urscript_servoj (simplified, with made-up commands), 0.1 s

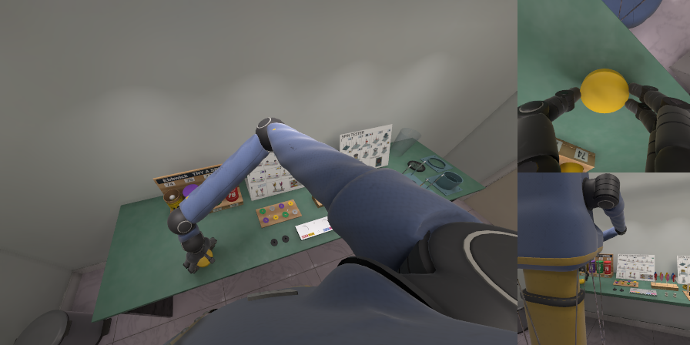R joints 75 2 -118 112 -65 -33 72, 448 153 55, 11 9 -99, -58 82 1, 77, tips 0 -50 176, 15 50 178, -15 50 178. Torso joints 903. Base. Camera 132 -26 936, 63 -20 -75, -30 -95 0
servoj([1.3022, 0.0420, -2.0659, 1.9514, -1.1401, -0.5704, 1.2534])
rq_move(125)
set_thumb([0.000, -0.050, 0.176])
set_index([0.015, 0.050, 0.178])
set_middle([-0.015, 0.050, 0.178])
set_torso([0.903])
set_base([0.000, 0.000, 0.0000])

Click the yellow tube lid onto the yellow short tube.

servoj([1.3488, 0.0394, -2.0299, 1.9946, -1.1871, -0.5281, 1.3057])
rq_move(151)
set_thumb([0.000, -0.036, 0.175])
set_index([0.015, 0.037, 0.177])
set_middle([-0.015, 0.038, 0.177])
set_torso([0.901])
set_base([0.000, 0.000, 0.0002])
